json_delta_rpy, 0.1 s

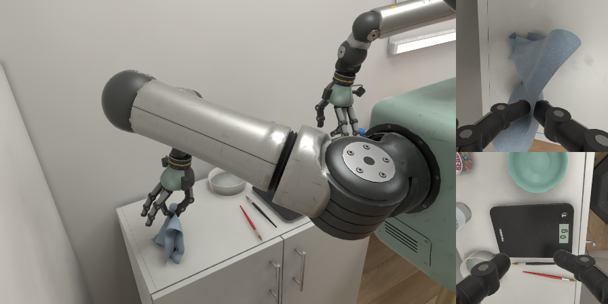R 519 -161 1055, 14 14 -98, -99 2 -14, 40, tips 0 -29 145, 23 103 129, 0 28 146, -23 102 129. L 555 352 920, 1 23 -97, 0 -97 -23, 0, tips 0 9 144, 23 -77 145, 0 -9 146, -23 -78 145. Camera -175 542 1510, 78 -39 -49, -48 -88 -5

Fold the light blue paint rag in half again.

{"left": {"position": {"x": 0.4, "y": -4.4, "z": -0.7}}}
